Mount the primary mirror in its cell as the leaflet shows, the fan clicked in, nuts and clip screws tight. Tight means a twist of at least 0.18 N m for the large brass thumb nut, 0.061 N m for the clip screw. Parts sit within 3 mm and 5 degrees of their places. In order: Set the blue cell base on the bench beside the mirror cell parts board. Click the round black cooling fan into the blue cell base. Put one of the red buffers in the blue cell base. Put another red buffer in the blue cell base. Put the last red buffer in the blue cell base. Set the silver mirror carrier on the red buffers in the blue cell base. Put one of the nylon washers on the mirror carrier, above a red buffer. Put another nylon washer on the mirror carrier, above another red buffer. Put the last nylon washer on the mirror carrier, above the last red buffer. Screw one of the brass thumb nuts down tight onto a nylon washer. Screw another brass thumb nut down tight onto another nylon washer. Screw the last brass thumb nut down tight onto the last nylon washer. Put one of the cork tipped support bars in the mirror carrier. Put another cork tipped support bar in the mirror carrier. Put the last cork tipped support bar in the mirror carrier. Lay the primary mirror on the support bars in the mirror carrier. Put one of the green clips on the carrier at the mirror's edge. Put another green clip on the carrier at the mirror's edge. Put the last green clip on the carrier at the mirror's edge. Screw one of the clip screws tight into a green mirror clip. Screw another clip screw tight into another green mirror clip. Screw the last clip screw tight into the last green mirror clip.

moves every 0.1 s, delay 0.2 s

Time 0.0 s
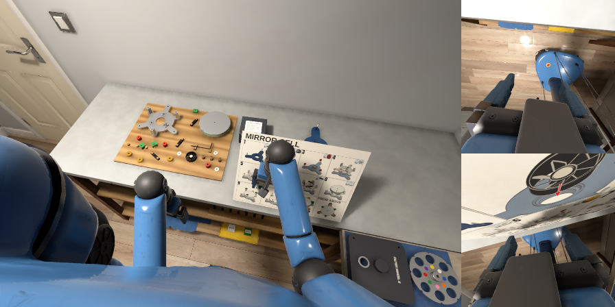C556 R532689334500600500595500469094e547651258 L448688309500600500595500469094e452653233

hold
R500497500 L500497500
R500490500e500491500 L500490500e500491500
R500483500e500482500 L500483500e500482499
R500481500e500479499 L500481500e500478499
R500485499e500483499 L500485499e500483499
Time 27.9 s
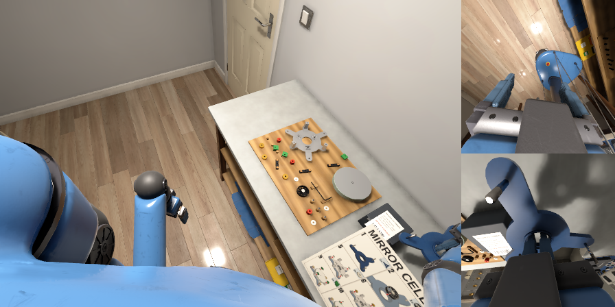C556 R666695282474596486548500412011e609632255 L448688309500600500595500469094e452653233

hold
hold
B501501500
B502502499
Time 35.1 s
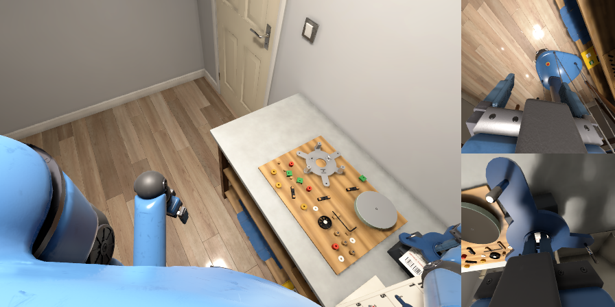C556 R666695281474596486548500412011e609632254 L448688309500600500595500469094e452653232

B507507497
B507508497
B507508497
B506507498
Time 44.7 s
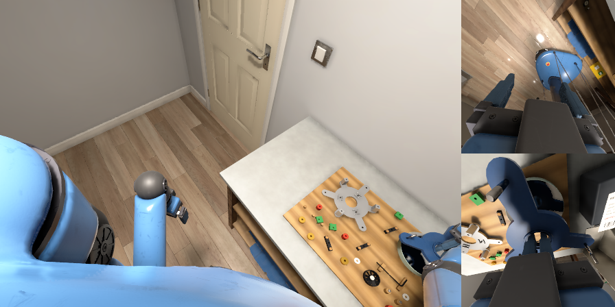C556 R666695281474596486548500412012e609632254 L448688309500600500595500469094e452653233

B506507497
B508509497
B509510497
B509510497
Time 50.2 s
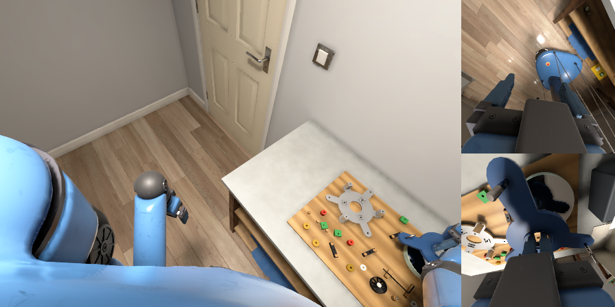C556 R665696283475596486548500412012e608633255 L448688309500600500595500469094e452653233

R461491533503492496500
R459492532504490495500
R458493530504488495500
R458494529504488496500
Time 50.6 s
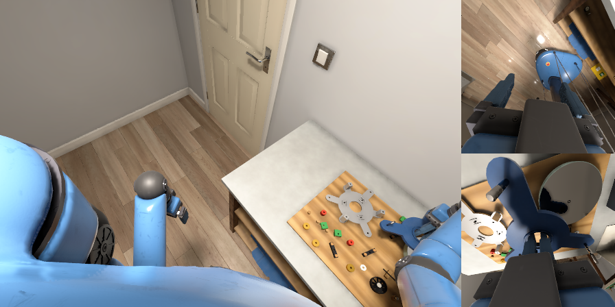C556 R650694297482597487557500418012e594641258 L448688309500600500595500469094e452653233

R457494528504488497500
R456494527503488497500
R455495527503488498500
R455495527502488499500
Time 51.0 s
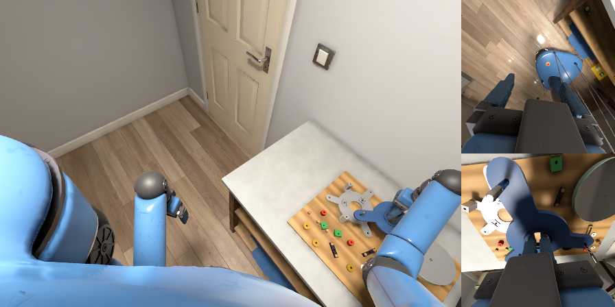C556 R632693310491599490572500430012e581647258 L448688309500600500595500469094e452653233

R455494526502488500500
R455494525502488500500
R454495524501488500500
R453495523500488500500
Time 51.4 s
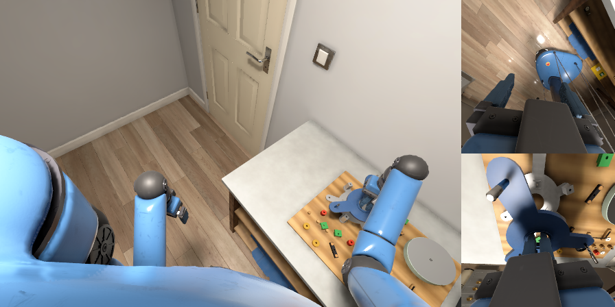C556 R615693321494600492582500443012e575648259 L448688309500600500595500469094e452653233

R453495523500488501500
R453495522499488501500
R453495521498488501500
R452495521498488501500
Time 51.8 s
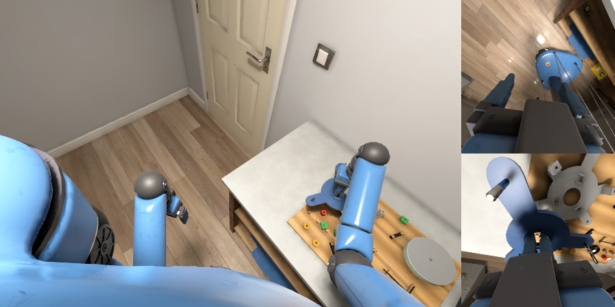C556 R591693333496600491592501461012e566648265 L448688309500600500595500469094e452653233

R452494520498488501500
R452495518497488501500
R451495517495489501500
R451495515494490501500
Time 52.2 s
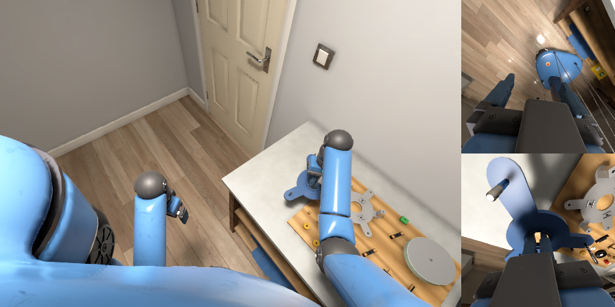C556 R570692342497599486598500479012e559645272 L448688309500600500595500469094e452653233

R452494513494491501500
R454495510494493501500
R463495505494496500500
R474495500495497500500
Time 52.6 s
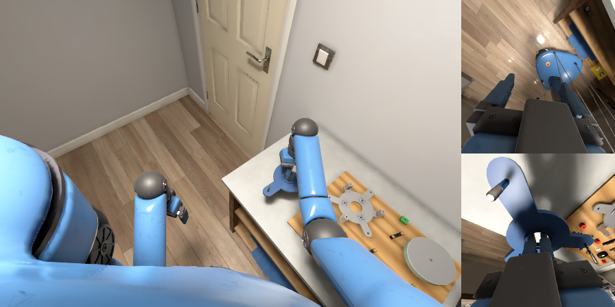C556 R552693347498598478600500493012e553640280 L448688309500600500595500469094e452653233

R487495499
hold
hold
hold
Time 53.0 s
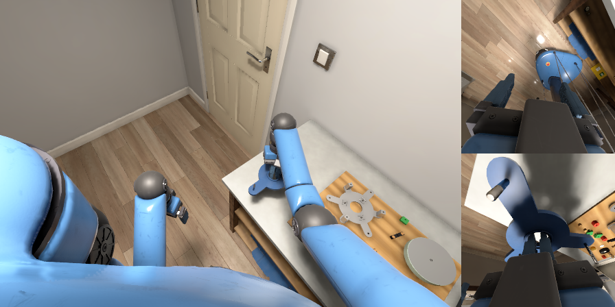C556 R540693348500596471600500498012e548635286 L448688309500600500595500469094e453653233

hold
hold
hold
hold
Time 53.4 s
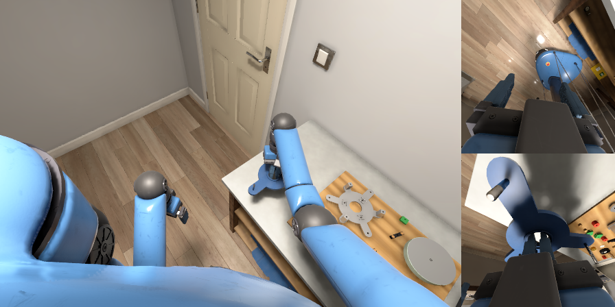C556 R540693349499596471600500498012e547635286 L448688309500600500595500469094e452653233

R500498499 L500502499
R500505499e500508501 L500509499e500509500
R500513499e500517501 L500517498e500518500
R500517500e500521502 L500521498e500522500
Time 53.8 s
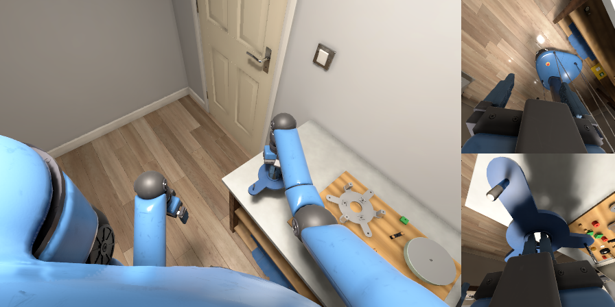C556 R540693349499596471600500497012e548635286 L448689309500600500595500469094e452653233

R500516501e500520502 L499520500e500521500
R499512500e500518501 L499516500e500519501
R499503499e500510501 L500508499e500511501
L500501498
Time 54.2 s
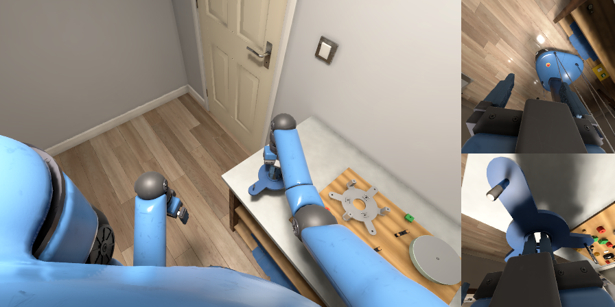C556 R540693349499596471600500498012e548635286 L448689309500600500595500469094e452653232

hold
R500496499
hold
hold
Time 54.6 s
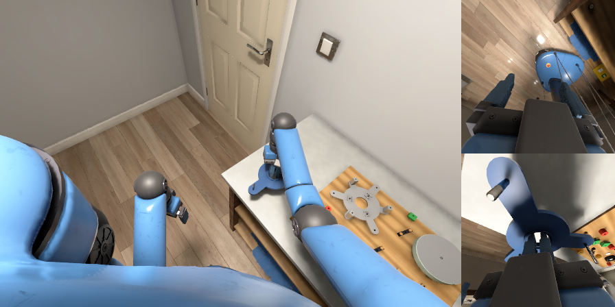C556 R540692349499596471600500497012e548635286 L448688309500600500595500469094e452653233

hold
hold
hold
hold
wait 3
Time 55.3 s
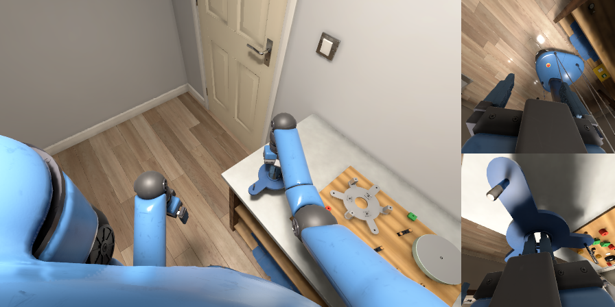C556 R540693349499596471600500497012e548635286 L448688309500600500595500469094e452653233

hold
R499502499
R499510499
R499518500
R500522500
R500519500
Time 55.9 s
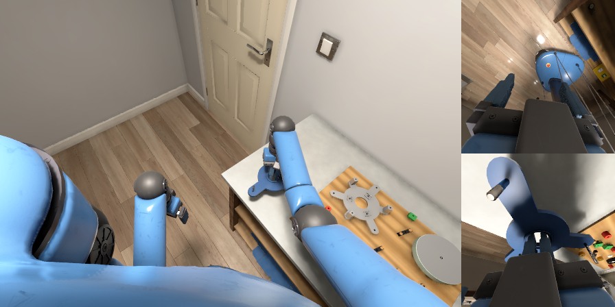C556 R540698349499596471600500497012e548635286 L448688309500600500595500469094e452653233

R500512500
R499503500
R499498499
hold
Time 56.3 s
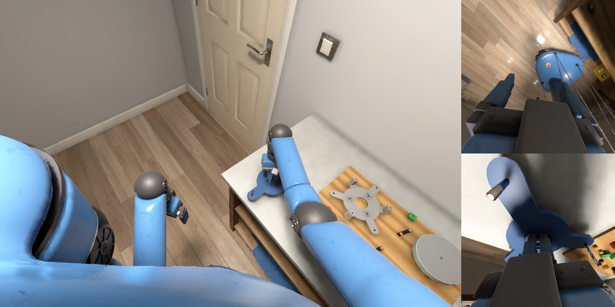C556 R540706349499596471600500498012e547634287 L448688309500600500595500469094e452653232

hold
hold
hold
hold
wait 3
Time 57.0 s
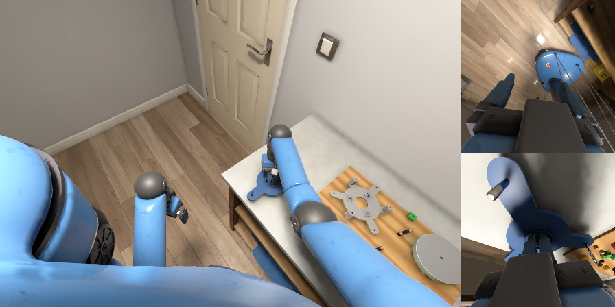C556 R540706349499596471600500497012e547634287 L448688309500600500595500469094e452653233

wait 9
R500500500
R500504500
R500504500
R500502500
R500502500
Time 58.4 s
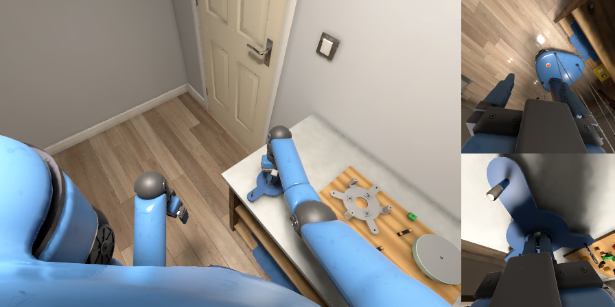C556 R540709349499596471600500498012e547633288 L448688309500600500595500469094e452653233

R500501500
R499500500
R499501499
R500502499
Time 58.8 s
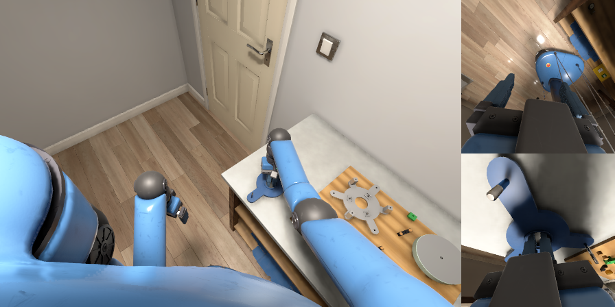C556 R540711349499596471600500498012e547632289 L448688309500600500595500469094e452653233

R500503499
R500503499
hold
hold
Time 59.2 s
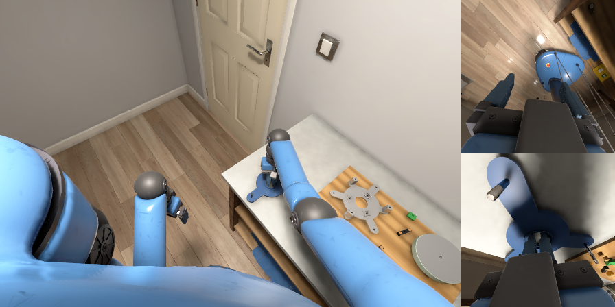C556 R540712350500596473600500497012e547632290 L448688310500600500595500469094e452653234

hold
hold
hold
hold
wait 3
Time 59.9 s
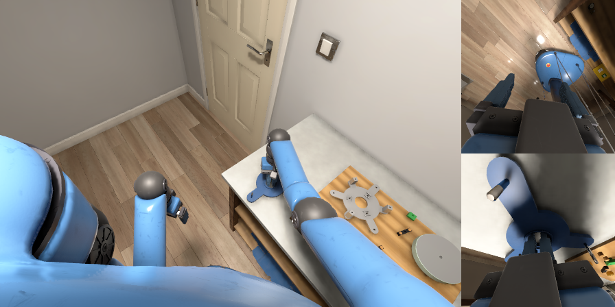C556 R540712350500596473600499497012e547632290 L448688310500600500595500469094e452653234

hold
hold
R500503499498499500494
R500503499498499500494
R500503499498499500494
hold
R500502499499500500495
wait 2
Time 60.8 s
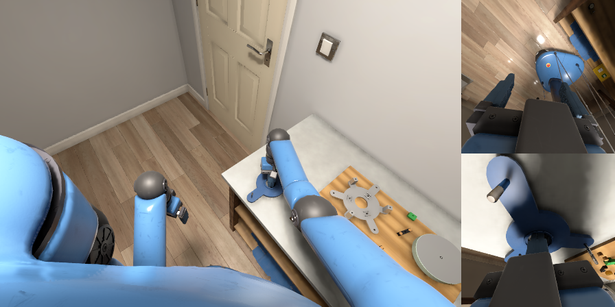C556 R540712349500596471600499498001e547631290 L448688309500600500595500469094e452653233

hold
hold
hold
hold
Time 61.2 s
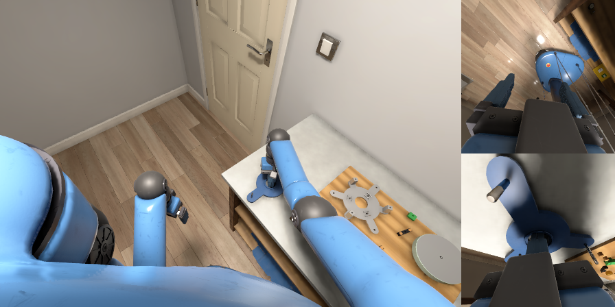C556 R540712349500596472600500498000e547631291 L448688309500600500595500469094e452653233

hold
R500491502
R500481505
R500485504
R500494501
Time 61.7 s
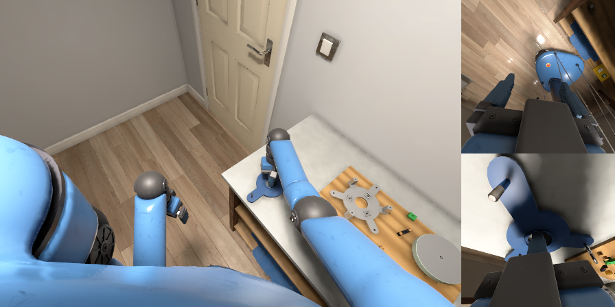C556 R540710350500596472600500498000e547632290 L448688309500600500595500469094e452653233

hold
hold
hold
R506493495501500501540
